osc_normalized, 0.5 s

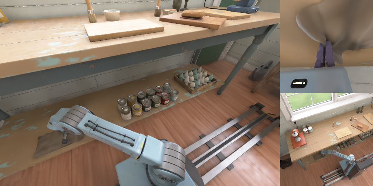R 564 448 243, 16 -7 -98, 2 100 -7, 4. Base. Camera 13 149 1015, 64 -31 -70, -43 -90 0

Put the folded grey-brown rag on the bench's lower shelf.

[0.127, 0.002, 0.197, -0.202, -0.389, -0.064, 1.00, 0.000, 0.000, 0.000]
